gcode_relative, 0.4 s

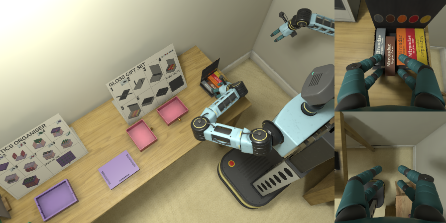R 477 -330 221, 34 0 -94, 0 -100 0, 32, tips 19 -24 131, 19 24 131, -19 24 131, -19 -25 131. L 476 73 37, 57 3 -82, 5 -100 0, 33, tips 18 25 131, 19 -24 131, -19 -25 131, -19 25 131. Base. Camera -11 764 1515, 34 -23 -91, -59 -81 -2

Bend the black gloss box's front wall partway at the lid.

T1 G91 G1 X0.0 Y0.0 Z0.0 A0.0 B0.0 C0.0 S32.5
T2 G91 G1 X-20.6 Y-1.2 Z0.2 A0.0 B0.0 C0.0 S33.1
